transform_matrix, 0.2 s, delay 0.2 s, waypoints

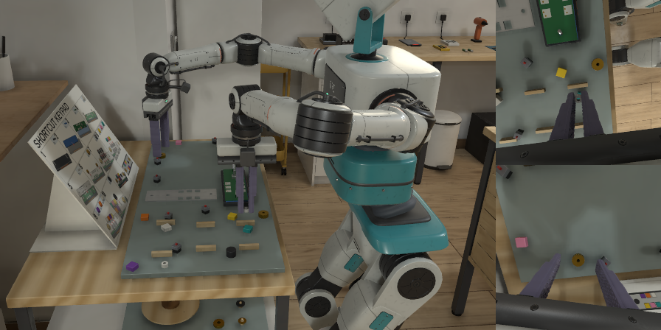R 600 -265 44, 0 -1 -100, 26 97 -1, 66. L 373 162 70, 0 1 -100, -100 0 0, 12. Base. Camera 460 1183 653, -8 -90 -42, -100 8 1
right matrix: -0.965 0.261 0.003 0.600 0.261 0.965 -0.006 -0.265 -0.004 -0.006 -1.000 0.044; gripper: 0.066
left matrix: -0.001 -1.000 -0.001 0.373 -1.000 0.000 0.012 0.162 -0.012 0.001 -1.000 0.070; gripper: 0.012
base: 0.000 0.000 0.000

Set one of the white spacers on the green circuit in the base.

right matrix: -0.965 0.261 0.003 0.600 0.260 0.965 -0.005 -0.265 -0.004 -0.005 -1.000 0.044
left matrix: -0.001 -1.000 -0.002 0.387 -1.000 0.001 -0.002 0.044 0.002 0.002 -1.000 0.071; gripper: 0.009
